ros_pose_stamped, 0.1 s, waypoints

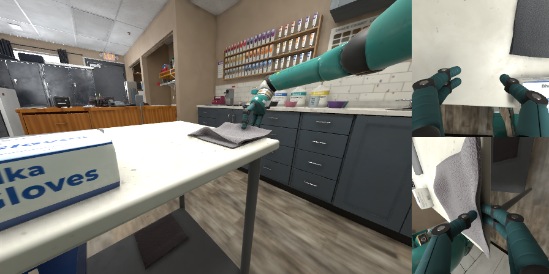R 461 -509 868, 0 68 -73, 0 -73 -68, 7, tips 0 -14 145, 12 8 147, -12 12 146. L 499 290 1027, 29 1 -96, 1 -100 0, 70, tips 0 44 146, 12 -42 147, -12 -43 147. Head -40 14. Camera 167 -60 963, 74 -63 -25, -65 -76 0
right_pose: {position: {x: 0.4615, y: -0.5092, z: 0.8681}, orientation: {x: -0.930, y: 0.001, z: -0.001, w: 0.368}}
right_gripper: {position: 0.0073}
right_thumb: {thumb_x: 0.0000, thumb_y: -0.0141, thumb_z: 0.1453}
right_index: {index_x: 0.0115, index_y: 0.0084, index_z: 0.1469}
right_middle: {middle_x: -0.0115, middle_y: 0.0122, middle_z: 0.1464}
left_pose: {position: {x: 0.4987, y: 0.2904, z: 1.0265}, orientation: {x: -0.989, y: -0.004, z: -0.148, w: 0.002}}
left_gripper: {position: 0.0699}
left_thumb: {thumb_x: 0.0000, thumb_y: 0.0442, thumb_z: 0.1457}
left_index: {index_x: 0.0115, index_y: -0.0425, index_z: 0.1469}
left_middle: {middle_x: -0.0115, middle_y: -0.0431, middle_z: 0.1467}
head: {pan: -0.702, tilt: 0.249}

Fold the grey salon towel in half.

right_pose: {position: {x: 0.4617, y: -0.5099, z: 0.8688}, orientation: {x: -0.932, y: 0.000, z: -0.001, w: 0.362}}
right_gripper: {position: 0.0000}
right_thumb: {thumb_x: 0.0000, thumb_y: -0.0118, thumb_z: 0.1453}
right_index: {index_x: 0.0115, index_y: 0.0014, index_z: 0.1463}
right_middle: {middle_x: -0.0115, middle_y: 0.0037, middle_z: 0.1466}
left_pose: {position: {x: 0.4990, y: 0.2909, z: 1.0257}, orientation: {x: -0.989, y: -0.004, z: -0.146, w: 0.002}}
left_gripper: {position: 0.0688}
left_thumb: {thumb_x: 0.0000, thumb_y: 0.0445, thumb_z: 0.1457}
left_index: {index_x: 0.0115, index_y: -0.0428, index_z: 0.1469}
left_middle: {middle_x: -0.0115, middle_y: -0.0427, middle_z: 0.1467}
head: {pan: -0.699, tilt: 0.248}
